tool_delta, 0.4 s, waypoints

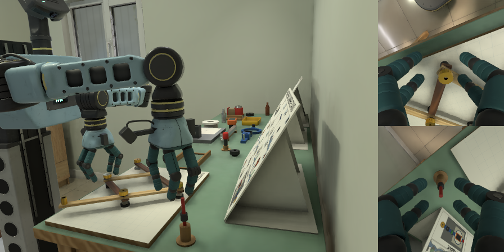R -42 212 485, 0 100 0, -54 0 84, 35, tips 19 -26 131, 19 26 131, -19 26 131, -19 -27 131. L -272 281 760, 0 100 0, 70 -1 71, 50, tips 18 33 131, 19 -33 131, -19 -33 131, -19 34 131. Base. Camera 326, -1 20 98, 100 5 0

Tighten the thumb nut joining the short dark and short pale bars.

R500500500500500500499i500500500m500500500r500500500 L502504501501500484484t500493500i500509500m500509500r500492500 B500500500
